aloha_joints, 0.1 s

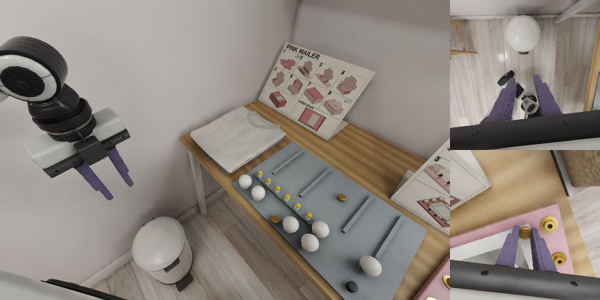R joints 8 93 -47 59 -64 60 33, 252 -733 44, -1 0 -100, -95 -30 1, 23. L joints 102 77 -93 133 98 -94 -64, 319 303 224, 0 0 -100, 86 -51 0, 36. Torso joints 376. Base. Camera 148 19 586, 67 16 -73, 23 -97 0
[1.774, 1.350, -1.624, 2.324, 1.702, -1.646, -1.123, 0.28, 0.135, 1.631, -0.814, 1.030, -1.124, 1.046, 0.574, 0.18, 0.376, 0.000, 0.000, 0.000]

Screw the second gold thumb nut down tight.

[1.773, 1.350, -1.624, 2.323, 1.702, -1.646, -1.123, 0.28, 0.132, 1.635, -0.820, 1.032, -1.106, 1.036, 0.582, 0.29, 0.376, 0.000, 0.000, 0.000]
